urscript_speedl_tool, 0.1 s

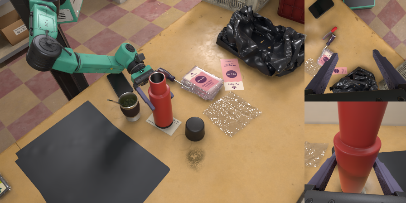R -55 715 551, 54 36 -76, -81 0 -58, 73. L -80 463 978, 0 100 0, -1 0 100, 80. Camera 856, -10 79 61, 99 12 0

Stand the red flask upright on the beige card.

speedl(in_tool([0.000, 0.000, 0.000, 0.00, 0.00, 0.00]), a=5) # right
rq_move(56) # right
speedl(in_tool([0.000, 0.000, 0.000, 0.00, 0.00, 0.00]), a=5) # left
rq_move(0) # left
